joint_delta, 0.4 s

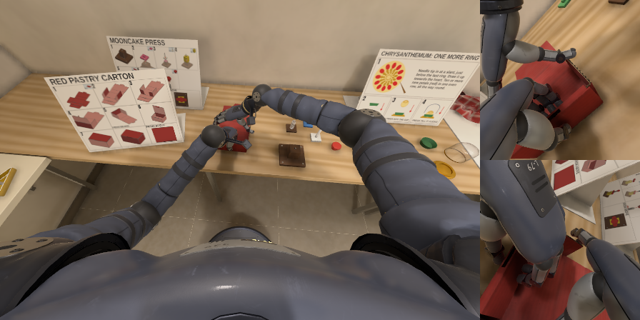R joints 71 15 -89 64 97 -46 -38, 595 29 48, 0 0 -100, 23 97 0, 96, tips 16 -37 106, 26 140 100, 4 143 111, -17 142 101, -31 124 85. L joints 22 12 -39 105 7 -80 27, 515 39 34, 1 0 -100, -96 27 -1, 25, tips 16 -38 124, 21 -79 125, 4 -77 125, -13 -73 121, -27 -76 109. Torso joints 720. Base. Camera 116 0 614, 50 0 -87, 0 -100 0

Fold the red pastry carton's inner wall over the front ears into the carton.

R487499509490512501476500t499500500i500500500m501504499r499499500l500500500 L503496498490503494498484t502487495i500508500m500505499r500501500l500500500 B500500500
